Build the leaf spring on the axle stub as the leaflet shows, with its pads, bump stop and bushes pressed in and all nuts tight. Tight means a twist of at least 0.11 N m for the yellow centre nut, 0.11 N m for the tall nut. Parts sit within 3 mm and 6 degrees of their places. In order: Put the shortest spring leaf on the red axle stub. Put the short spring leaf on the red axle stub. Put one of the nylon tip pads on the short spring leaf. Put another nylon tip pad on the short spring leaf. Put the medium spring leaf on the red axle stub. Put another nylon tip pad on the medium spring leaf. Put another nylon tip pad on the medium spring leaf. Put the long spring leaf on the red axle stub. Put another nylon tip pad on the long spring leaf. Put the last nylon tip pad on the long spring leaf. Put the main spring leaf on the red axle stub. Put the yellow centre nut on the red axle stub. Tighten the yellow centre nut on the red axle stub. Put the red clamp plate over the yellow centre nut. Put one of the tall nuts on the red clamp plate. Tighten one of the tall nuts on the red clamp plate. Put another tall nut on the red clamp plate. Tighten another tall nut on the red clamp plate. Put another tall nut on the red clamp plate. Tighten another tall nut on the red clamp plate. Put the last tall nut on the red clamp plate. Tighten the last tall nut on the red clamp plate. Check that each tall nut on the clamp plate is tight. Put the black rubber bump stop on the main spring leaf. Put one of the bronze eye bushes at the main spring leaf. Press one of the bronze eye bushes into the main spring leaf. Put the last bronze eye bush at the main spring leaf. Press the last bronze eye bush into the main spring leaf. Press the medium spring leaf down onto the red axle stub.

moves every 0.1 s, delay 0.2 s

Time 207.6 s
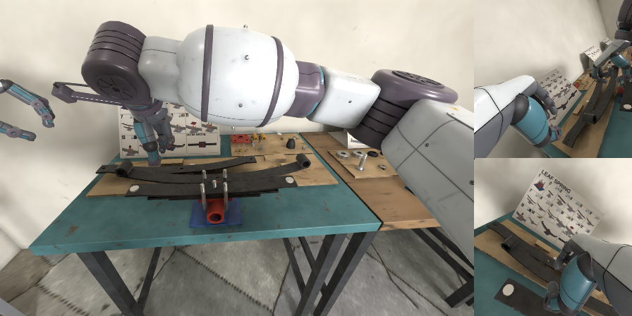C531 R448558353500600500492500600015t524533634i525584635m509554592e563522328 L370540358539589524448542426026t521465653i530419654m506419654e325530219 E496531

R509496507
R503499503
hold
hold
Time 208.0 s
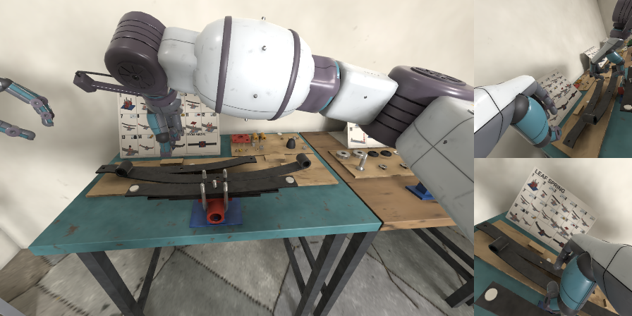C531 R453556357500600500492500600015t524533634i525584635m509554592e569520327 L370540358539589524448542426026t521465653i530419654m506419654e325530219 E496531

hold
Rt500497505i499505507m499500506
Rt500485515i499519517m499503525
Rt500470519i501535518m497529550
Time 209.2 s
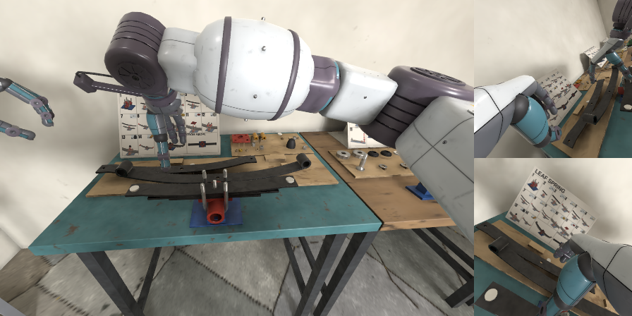C531 R453556357500600500492500600119t522487652i530629653m506629655e569520327 L370540358539589524448542426026t521465653i530419654m506419654e325530219 E496531

R504500503t500507501i500493501m500498499 L501501502500499501500t500504500i500497500m500496500
R508500505t500511501i500490501m500494499 L503503503499497501500t500507500i500493500m500493500
R513501508t500513501i500488501m500491500 L505505505497495502500t500510500i500490500m500490500
R515501509t499512500i500490500m500490500 L505506506496493503500t500511500i500489500m500489500
R519502511t500511500i500490500m500489500e518500496 L506508507496492504500
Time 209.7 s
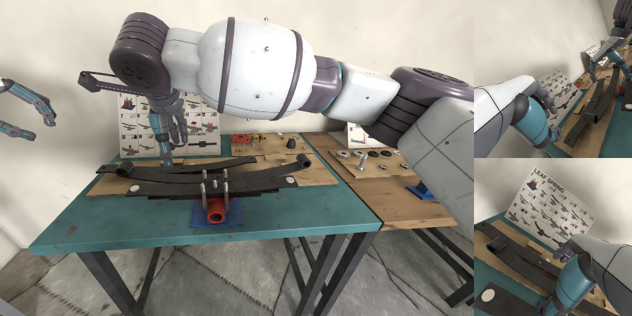C531 R454556358500600500492500600112t522493653i530623654m506628654e571521327 L370541358537590524449541425032t521468653i530416654m506415654e325530219 E496531

R522503513t500511500i500489500m500489500 L508510509495490504500m500496500
R525504516t500511500i500489500m500489500 L510511511494489505500
R527505518t500511500i500489500m500489500 L511513512494488505500
R529504519t500510500i500490500m500489500 L510511513494487505500
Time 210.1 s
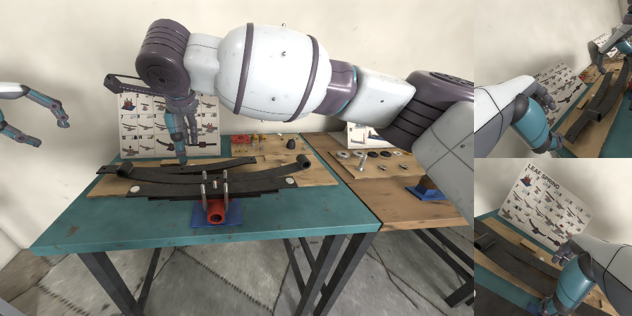C531 R462558362500600500492500600084t522507653i530609655m506614654e578522326 L373545362530593522456534417053t521479653i530405654m506405654e326528221 E496531

R529504518t500503500i500495500m500489500 L510511512493487506500
R529504518t500502500i500496500m500495500e525503492 L510511512493487506500e504492517
R529504519t500502500m500495500 L511512512494487506500
R529504520t500502500i500497500m499500500 L509513513494487506500
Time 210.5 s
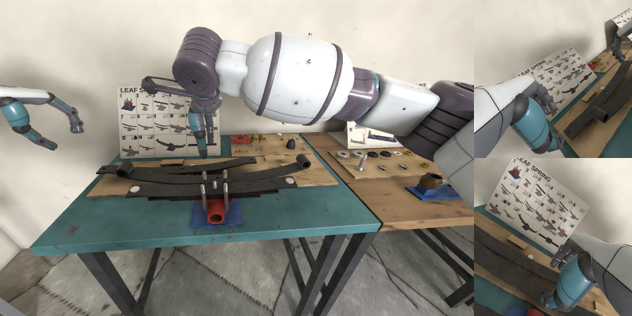C531 R474560370500600500492500600059t522519653i530597655m506600654e588526323 L376550367520597517470522407054t521479653i530405654m506405654e327524226 E496531

R529505519t500510499i500493499m500497499 L509512513494488506500
R530506519t500501500i500501500m500499500 L509514513494488505500
R530508518i500502500e521505491 L510514512494487505500
R528509517 L510516512493487506500
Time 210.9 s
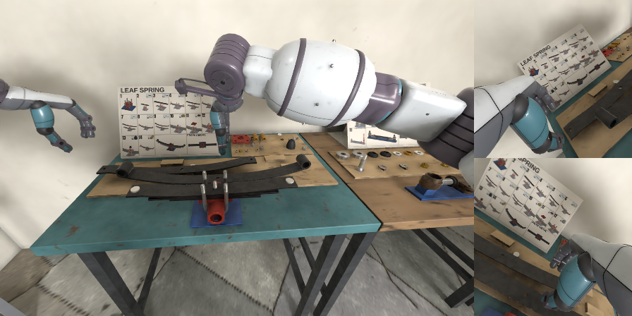C531 R486561378500600500492500600053t522522653i530593654m506597654e598528320 L380556372510599510487512402054t521479653i530405654m506405654e330520234 E496531

R525510516 L511518512494488506500
R520513514 L510520511496492504500
R515517511 L508524509
R511519508e509508495 L506525507499499501500
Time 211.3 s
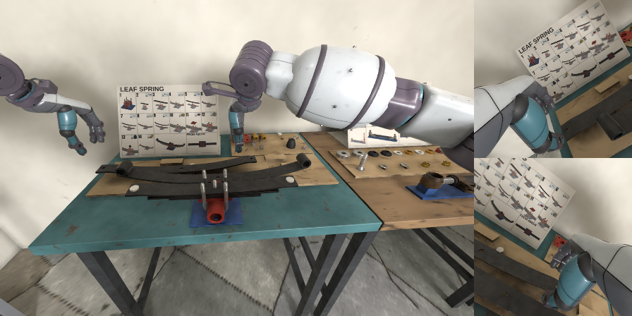C531 R498564385500600500492500600053t522521653i530595654m506596654e606530316 L383561376502600502505502400054t521479653i530405654m506405654e334514245 E496531

R509519506 L505525506
R508517505 L505520505
R507517504 L504517503
R506512503 L503511503
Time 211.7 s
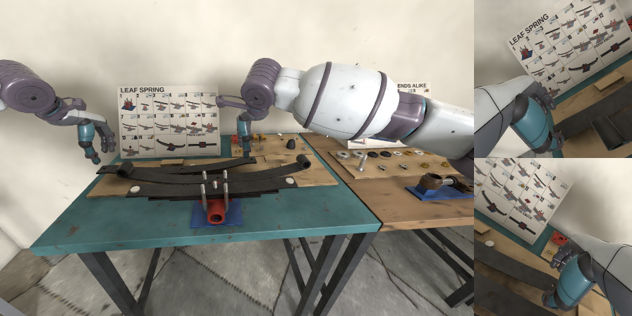C531 R503572389500600500492500600053t522521653i530595654m506596654e610535314 L387572380500600500508500400054t521479653i530405654m506405654e336514250 E496531

R504508501 L501507502
R502504500
hold
hold
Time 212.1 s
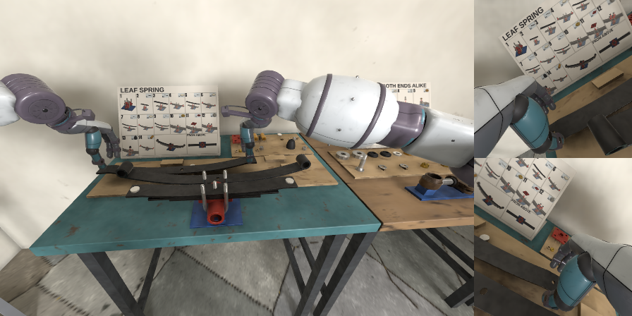C531 R506578390500600500492500600053t522521653i530595654m506596654e611538313 L388578381500600500508500400054t521479653i530405654m506405654e337515252 E496531

R500502503500499500500 L500503498500499500500
R500505506500498500500 L500506496500498500500
R499507506500498500500 L499508496500497500500
R499508505500498500500 L499509497
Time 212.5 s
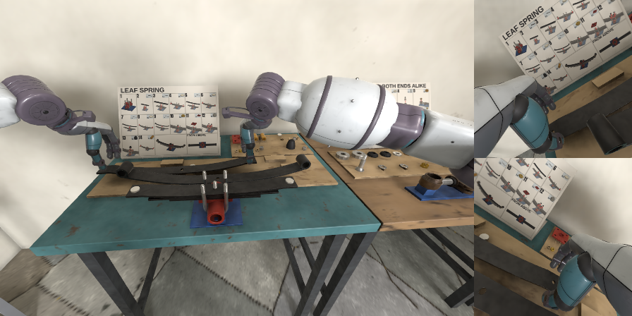C531 R506579391500600500491500600053t522521653i530595654m506596654e612538313 L388579381500600500509500400054t521479653i530405654m506405654e337515252 E496531

R500509504500498500500 L500511497500499500500
R500510503 L500511498
R500509501e501501500 L501509499
R500508500 L501507500
